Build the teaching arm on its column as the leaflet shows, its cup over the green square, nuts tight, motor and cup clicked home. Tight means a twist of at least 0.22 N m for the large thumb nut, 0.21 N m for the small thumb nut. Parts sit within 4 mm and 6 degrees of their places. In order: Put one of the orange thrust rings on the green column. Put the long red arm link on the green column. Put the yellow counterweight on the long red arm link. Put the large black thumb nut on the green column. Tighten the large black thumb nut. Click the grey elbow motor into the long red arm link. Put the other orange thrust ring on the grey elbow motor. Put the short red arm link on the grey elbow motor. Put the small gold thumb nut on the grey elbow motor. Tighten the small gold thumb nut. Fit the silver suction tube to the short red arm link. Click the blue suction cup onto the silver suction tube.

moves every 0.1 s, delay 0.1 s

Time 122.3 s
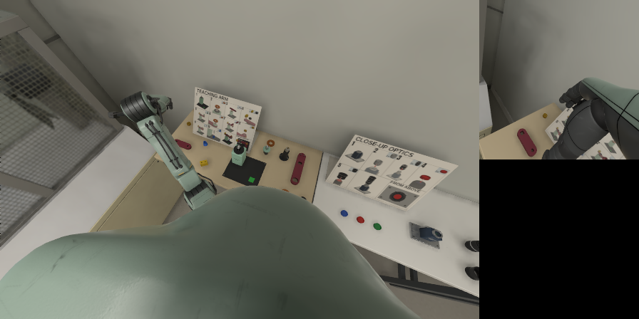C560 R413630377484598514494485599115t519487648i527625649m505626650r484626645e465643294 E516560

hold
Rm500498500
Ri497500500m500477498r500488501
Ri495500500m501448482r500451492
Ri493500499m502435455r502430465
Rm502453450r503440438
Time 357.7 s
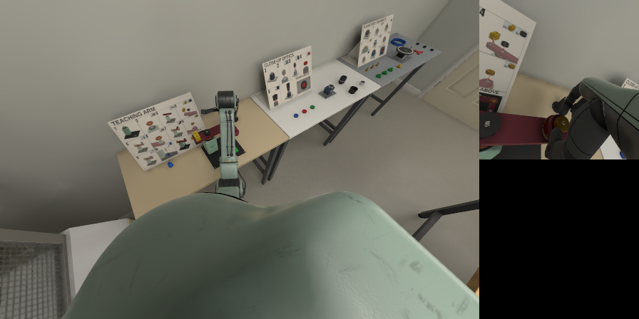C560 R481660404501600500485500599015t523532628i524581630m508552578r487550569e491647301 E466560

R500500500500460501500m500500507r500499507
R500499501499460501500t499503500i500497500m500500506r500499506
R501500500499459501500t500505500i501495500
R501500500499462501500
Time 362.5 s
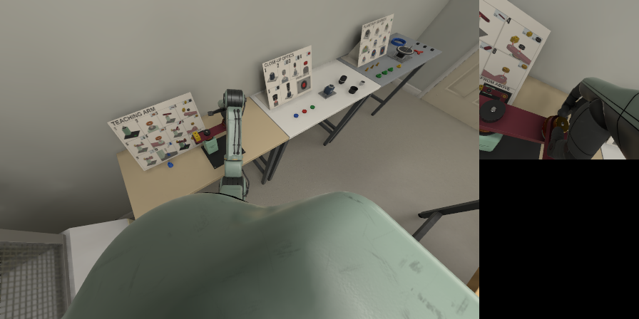C560 R481660404499600500480500598011t522535629i523577630m508552582r487549573e493646301 E466560

R499500498500541499500
R499500498499541500500m500501497r500501497
R500501498499541500500
R500501498499542499500m500501498r500501498
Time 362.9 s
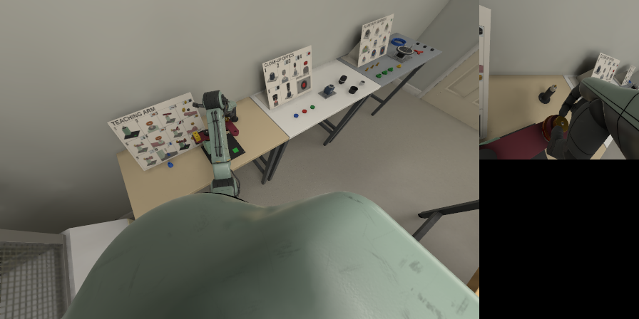C560 R481660404499600500541500591010t523536629i523578631m508553578r487550570e485646301 E466560

R499501497499543499500t500507497m500501499r500501499
R499501497499543499500
R499500497499536499500t500504498i501494498
R499500497499520499500t500501500i500499500
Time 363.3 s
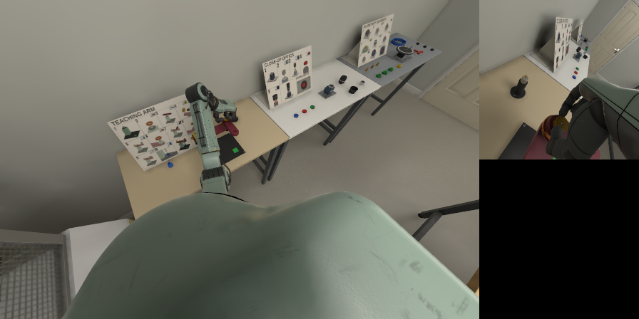C560 R482660404499600501588500548011t524536629i523578630m508554576r486551568e476639309 E466560

R499500496499508500500t500499500i500501500m500499500r500499500
hold
R499501498499500500500t500498500i500501500
Rt500498500
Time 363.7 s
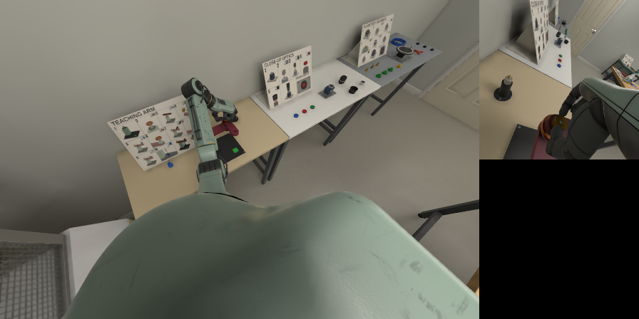C560 R482660404500600501595500530012t524536629i523580631m508554576r486551568e474635313 E466560

Rt500497500i500501500
Rt500498500
R499500499500498500500
R499500499500491500500i499500499
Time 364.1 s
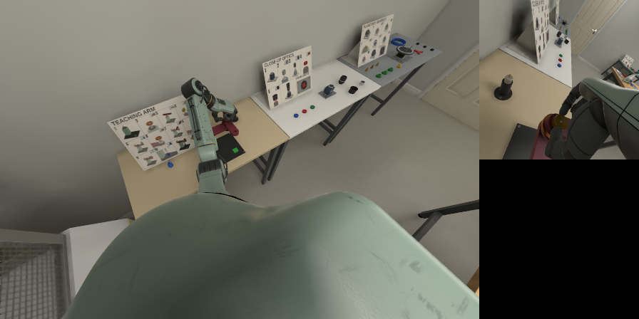C560 R481660404500600500595500531015t524533629i523581631m508553576r486550568e474635313 E466560

R499500500500475500500
R500500500500463500500
R500500499500459500500
R500500499500458500500
